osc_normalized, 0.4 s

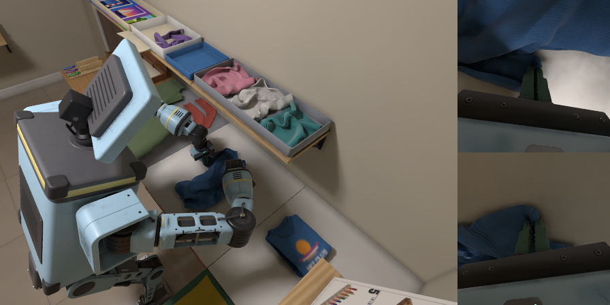R 548 -177 774, 11 4 -99, -79 -60 -11, 6. L 545 50 774, 10 -6 -99, -98 14 -11, 3. Base. Camera 63 -659 1831, 44 49 -75, 77 -64 3

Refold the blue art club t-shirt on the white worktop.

[0.006, 0.000, 0.025, 0.000, 0.000, 0.000, 0.86, -0.001, 0.013, 0.019, -0.004, -0.021, -0.012, 0.98, 0.000, 0.000, 0.000]
